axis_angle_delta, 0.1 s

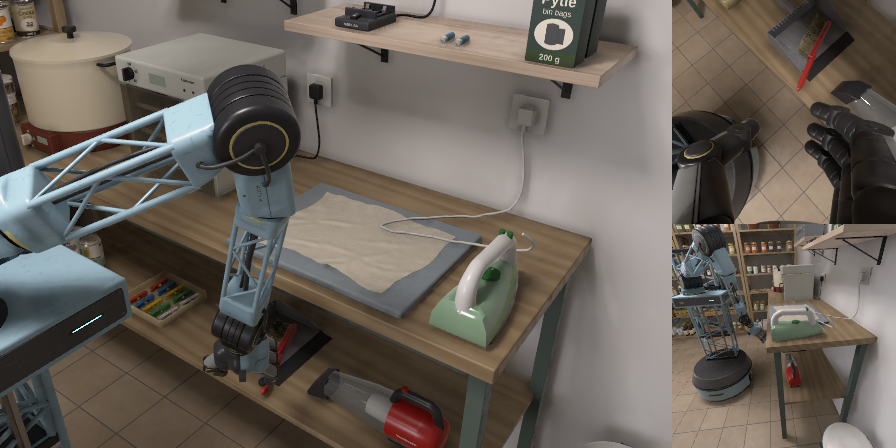R 165 481 634, -38 34 -86, 72 70 -4, 64, tips 0 -45 176, 30 43 178, 0 42 178, -30 43 179. Camera 965 -274 1631, -51 70 -50, 81 59 0

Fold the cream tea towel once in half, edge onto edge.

position: 3.4 -2.4 3.5; rotation: -0.61 -0.71 0.36 10.5; gripper: 6.4; thumb: 0.0 0.0 0.0; index: 0.0 0.1 0.0; middle: 0.0 0.0 0.0; ring: 0.0 0.0 0.0
